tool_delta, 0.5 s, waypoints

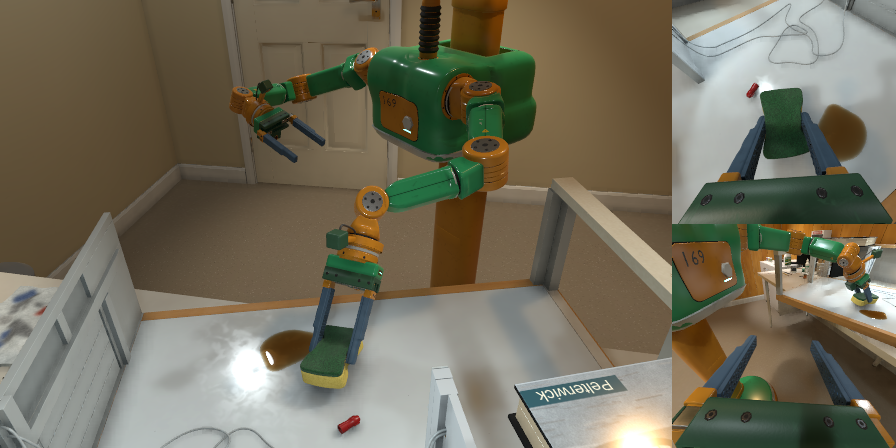R -85 457 1078, 72 33 -61, -67 10 -73, 80. L -25 551 538, -28 71 -65, -91 2 42, 48. Camera 627, -2 52 85, 100 4 0

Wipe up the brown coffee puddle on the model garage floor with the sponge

R500500500500500500500 L499507506494500504497
